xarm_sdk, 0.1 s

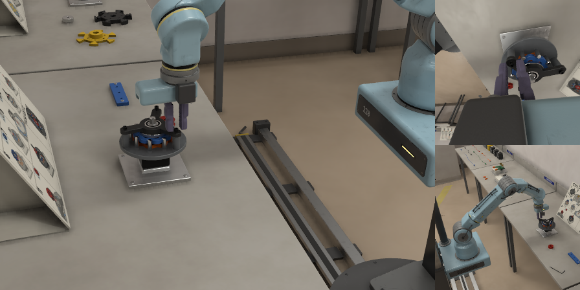R 636 70 120, 0 0 -100, 100 7 0, 14. Base. Camera 921 1213 743, -26 -83 -49, -96 29 2
arm.set_servo_cartesian([635.5, 69.7, 119.5, -179.9, -0.1, 93.8])
arm.set_gripper_position(168)
base.move(0.0, 0.0, 0.0)

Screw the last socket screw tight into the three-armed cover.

arm.set_servo_cartesian([635.5, 67.6, 119.6, -180.1, -0.4, 111.8])
